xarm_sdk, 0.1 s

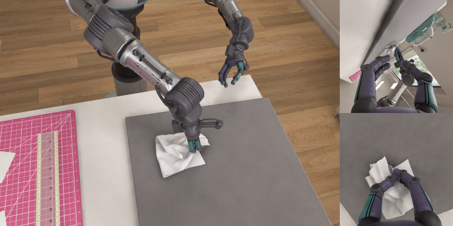R 482 -345 897, 27 3 -96, 45 -88 11, 0, tips 0 -1 96, 8 0 98, -8 6 97. L 466 -133 921, 23 -93 -29, 74 -3 67, 18, tips 0 15 96, 8 -14 97, -8 -14 97. Camera 583 -679 1510, -28 51 -82, 85 52 3
right.set_servo_cartesian([482.0, -345.2, 897.0, 173.7, -14.7, 28.8])
right.set_gripper_position(0)
right.move_thumb(0.0, -0.9, 96.0)
right.move_index(7.6, 0.0, 97.5)
right.move_middle(-7.6, 5.6, 97.0)
left.set_servo_cartesian([466.0, -132.7, 920.8, 113.5, 42.7, 30.5])
left.set_gripper_position(183)
left.move_thumb(0.0, 15.0, 96.0)
left.move_index(7.6, -14.2, 97.0)
left.move_middle(-7.6, -14.2, 97.0)

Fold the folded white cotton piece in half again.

right.set_servo_cartesian([481.6, -345.9, 899.7, 168.7, -14.7, 31.1])
right.move_thumb(0.0, 16.4, 85.1)
right.move_index(7.6, -15.4, 88.5)
right.move_middle(-7.6, -8.8, 89.9)
left.set_servo_cartesian([465.9, -132.7, 920.9, 113.5, 42.7, 30.5])
left.move_thumb(0.0, 14.5, 96.6)
left.move_index(7.6, -13.9, 97.1)
left.move_middle(-7.6, -13.9, 97.1)
